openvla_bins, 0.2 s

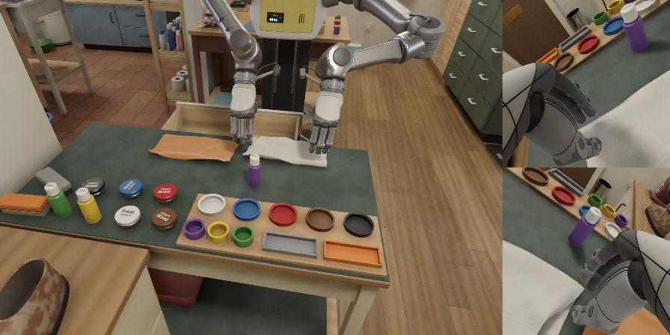R -8 -91 941, 4 80 60, -19 60 -78, 29, tips 15 28 134, 25 73 135, 6 73 135, -11 74 132. L 182 -66 912, -6 79 61, 18 -59 78, 29, tips 15 -28 134, 25 -73 135, 7 -73 135, -11 -74 131. Base. Camera 1376, 0 -78 -63

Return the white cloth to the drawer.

134 142 125 128 128 128 71 128 128 128 128 128 128 128 128 128 128 128 128 134 142 125 128 128 128 71 128 128 128 128 128 128 128 128 128 128 128 128 128 128 128
